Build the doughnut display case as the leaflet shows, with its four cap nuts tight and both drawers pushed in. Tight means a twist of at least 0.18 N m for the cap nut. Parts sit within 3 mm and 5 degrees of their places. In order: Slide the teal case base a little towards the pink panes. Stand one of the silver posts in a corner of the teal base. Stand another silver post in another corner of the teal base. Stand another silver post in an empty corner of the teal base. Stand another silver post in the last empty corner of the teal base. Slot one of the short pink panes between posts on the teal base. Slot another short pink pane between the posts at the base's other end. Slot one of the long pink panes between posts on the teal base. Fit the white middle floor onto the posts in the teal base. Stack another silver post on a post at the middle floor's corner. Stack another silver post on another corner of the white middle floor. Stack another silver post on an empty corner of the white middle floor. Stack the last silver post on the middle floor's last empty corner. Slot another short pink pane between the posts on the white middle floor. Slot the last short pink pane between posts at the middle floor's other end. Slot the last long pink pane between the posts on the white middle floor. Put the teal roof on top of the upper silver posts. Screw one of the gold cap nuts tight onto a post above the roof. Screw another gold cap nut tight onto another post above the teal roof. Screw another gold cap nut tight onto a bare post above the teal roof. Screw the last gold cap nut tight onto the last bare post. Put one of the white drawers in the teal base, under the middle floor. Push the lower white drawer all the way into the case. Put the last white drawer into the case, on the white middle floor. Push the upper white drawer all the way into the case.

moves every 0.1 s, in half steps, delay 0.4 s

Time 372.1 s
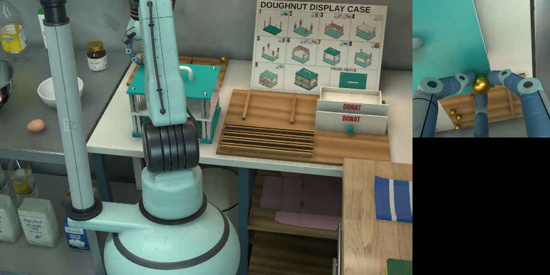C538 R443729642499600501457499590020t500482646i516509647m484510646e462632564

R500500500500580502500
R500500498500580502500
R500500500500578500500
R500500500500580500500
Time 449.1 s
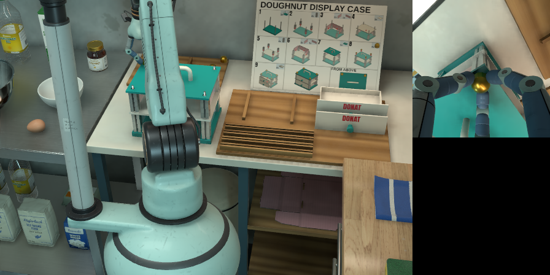C538 R444729643499600500598501522020t500481644i517507644m486511644e462633565

R498500498500506500500
R498500500i486497494m506489495
R498500500500504500500
R498500500500506500500
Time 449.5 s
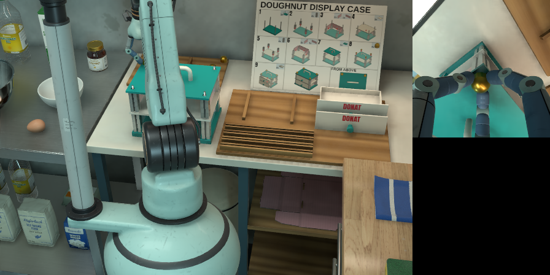C538 R444729643499600500598501518019t500481644i515509644m487510644e463633565

R498500500500506500500
R498500498500506500500m506487495
hold
R498498500500504500500
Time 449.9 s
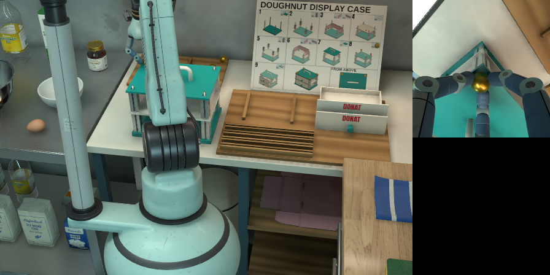C538 R444729643499600500599501514019t500481644i515509645m487510644e462633565

R498498500500506500500
R498500500500506500500i487496494m505487495
R498500498500506500500
R498500498500506500500
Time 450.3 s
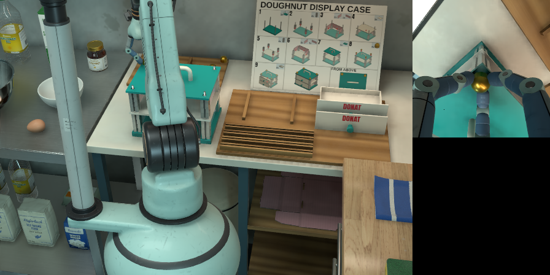C538 R444729643499600500599501512019t500481644i515509645m487510644e462633565

R498500500500506500500t501508497m504486495
hold
R498498498500506502500
hold
